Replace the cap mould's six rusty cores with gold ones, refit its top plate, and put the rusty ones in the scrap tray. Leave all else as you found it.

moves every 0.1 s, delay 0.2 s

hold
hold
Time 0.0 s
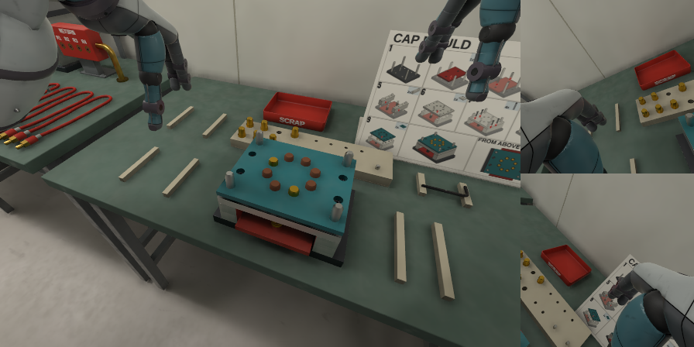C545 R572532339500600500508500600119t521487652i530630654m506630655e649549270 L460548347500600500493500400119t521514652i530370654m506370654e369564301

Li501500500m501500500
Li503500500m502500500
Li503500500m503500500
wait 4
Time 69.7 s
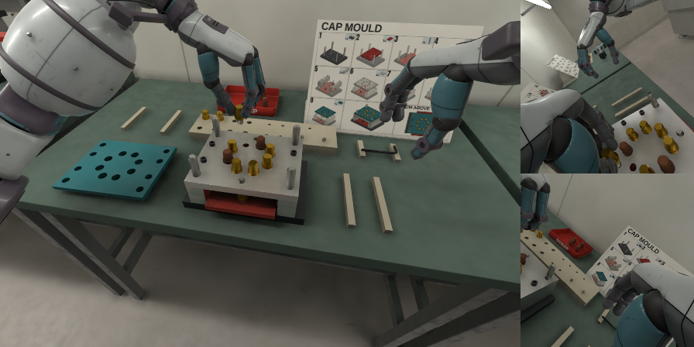C545 R561554330499599512492488599070t522513653i533603655m509603654e663527243 L490559357512599499402512514008t521457653i534427655m508431653e383569310

hold
hold
L501500499
hold
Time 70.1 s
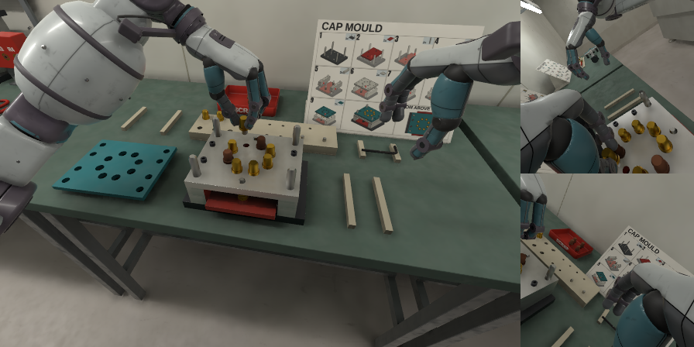C545 R561554330499599511492488599070t522513653i533603655m509603654e663527242 L491563355512599498402512519008t521457653i534427655m508431653e385572310

hold
L500506501499500500500t501488497i499509497m500502500
L500512501498500500500
L500516500
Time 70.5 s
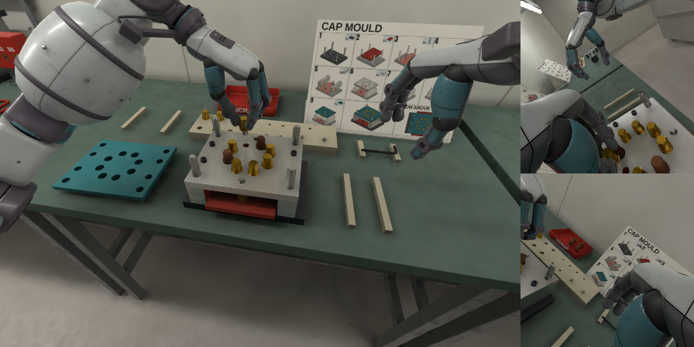C545 R561554330499599512492488599070t522513653i533603655m509603654e663527242 L491563355512599497402512518008t521457653i534427655m508431653e385572310

L500515500499500500500
L500514500
L500511500
L500507500
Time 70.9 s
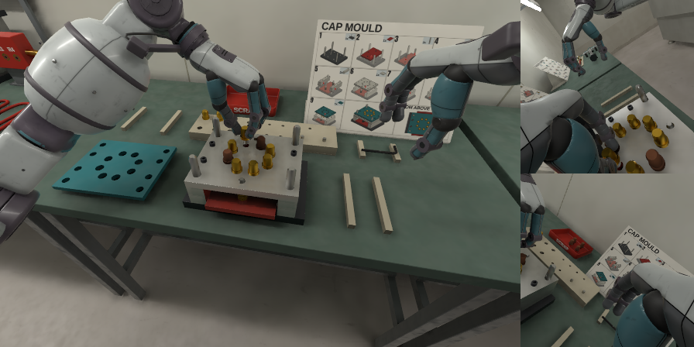C545 R561554330499599512492488599070t522513653i533603655m509603654e663527242 L491570355512599495402512518008t520457653i535427655m508430654e385576308

hold
hold
hold
L500503500t501494498i499505498m500502499
L500506499t500501500i500501500m500501500
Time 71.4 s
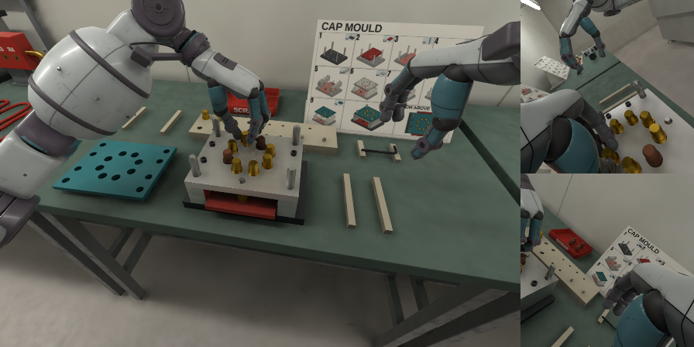C545 R561554330499599512492488599070t522513653i533603655m509603654e663527242 L491572355512599495402512518008t520457653i535427655m508430654e385577308

L500506499i500499500m500499500
L500504500
Lt501500500i500499500m500498500
Lt500501500i500499500m500497500
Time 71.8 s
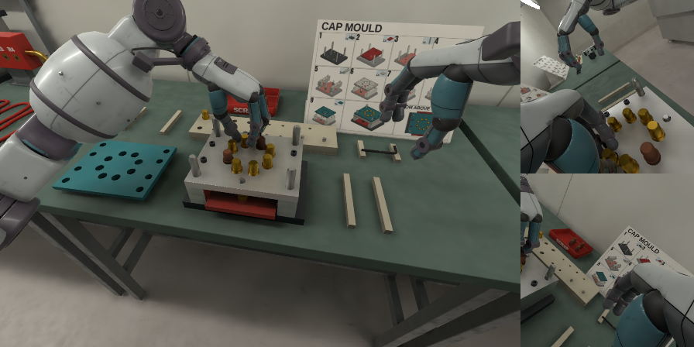C545 R561554330499599512492488599070t522513653i533603655m509603654e663527242 L491574355512599495402512518010t520459653i535427655m508430654e384578307

Lt500504500i500496500m500494501
Lm500493501
Lt500502500m500493501
hold
